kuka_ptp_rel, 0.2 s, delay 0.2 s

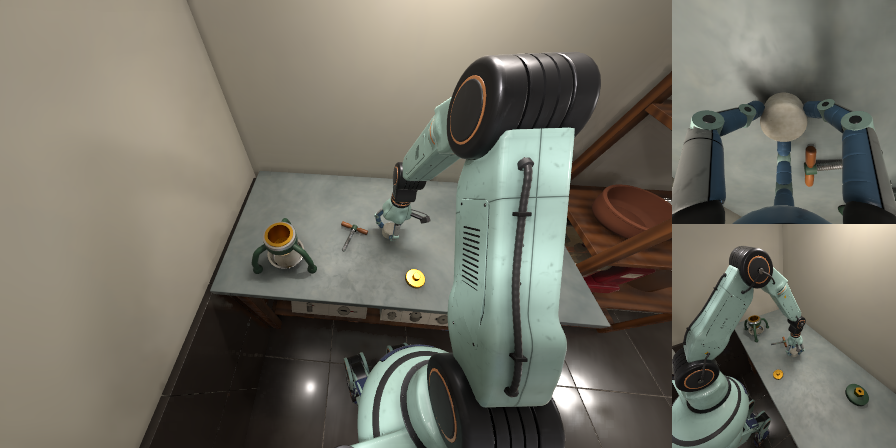R joints 12 32 111 3 29 -122, 436 -93 34, 0 0 -100, -30 95 0, 49, tips 0 -33 146, 29 17 146, -27 16 146. Torso joints 280. Base. Camera 43 194 700, 56 -13 -82, -22 -98 0

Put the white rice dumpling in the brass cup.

PTP_REL {A1 -0.58, A2 -5.00, A3 0.31, A4 -0.49, A5 4.66, A6 1.11}
GRIP(33.8)
